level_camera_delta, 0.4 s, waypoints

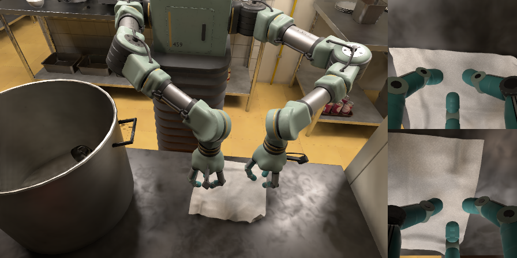R 53 633 422, 0 100 -1, -82 0 58, 28, tips 0 -22 146, 19 11 146, -19 11 146. L 231 635 436, 0 100 1, 35 1 -94, 28, tips 0 22 146, 19 -11 146, -19 -10 146. Camera 693, 2 70 72, 100 -3 0

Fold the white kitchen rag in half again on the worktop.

R507497548500500500501t500500500i500500500m500500500 L492498464499539500502t500500500i501500500m499500500
